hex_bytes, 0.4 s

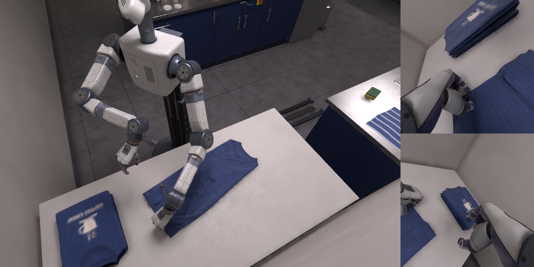R -327 926 470, -5 100 -7, -57 -9 -82, 29, tips 15 16 124, 15 77 126, 7 43 74, -10 41 66, -21 39 60. L -194 1152 289, 6 100 5, 81 -7 58, 12, tips 15 -28 124, 15 -66 125, 6 -43 72, -10 -40 65, -21 -39 58. Base. Camera 1183, 0 81 59, 100 0 0

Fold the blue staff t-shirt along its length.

800800800800800800B2A8008008008008008008008008008008008008008008008168186D9800800800CCF7FF81D7FE7FF7E17FF8077F981280080180F7FC80480E800800800
